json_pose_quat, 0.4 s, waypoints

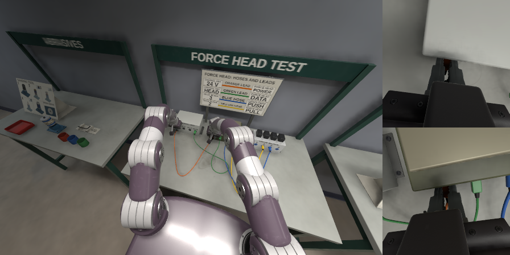R 629 37 913, 34 0 -94, 0 -100 0, 12. L 628 319 912, 36 1 -93, 0 -100 -1, 11. Base. Camera 19 25 1643, 65 19 -73, 29 -96 0
{"right": {"position": [0.629, 0.037, 0.913], "rotation": [0.000, -0.985, 0.002, -0.173], "gripper": 0.012}, "left": {"position": [0.628, 0.319, 0.912], "rotation": [0.003, -0.983, 0.001, -0.183], "gripper": 0.011}, "base": [0.000, 0.000, 0.000]}

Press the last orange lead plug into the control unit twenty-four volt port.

{"right": {"position": [0.620, 0.036, 0.944], "rotation": [0.000, -0.985, 0.002, -0.172], "gripper": 0.027}, "left": {"position": [0.619, 0.319, 0.942], "gripper": 0.026}}
